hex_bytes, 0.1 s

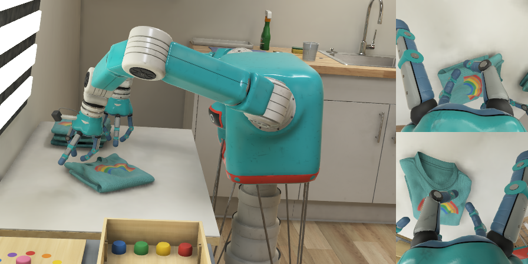R -207 513 1652, -5 100 1, 99 5 12, 23, tips 0 -18 123, 96 0 108, 0 18 123, -94 0 111. L -278 508 1453, -25 96 10, -92 -27 29, 12, tips 0 13 123, 96 0 109, 0 -13 123, -94 0 111. Base. Camera 1343, 2 28 96, 100 -8 0

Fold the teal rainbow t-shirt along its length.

8127FD80B7E57FB760C7F8007EC7FF8008008008008008008008008007D184A80E82682C72CE498008008008008008008007F2801800800800800800800
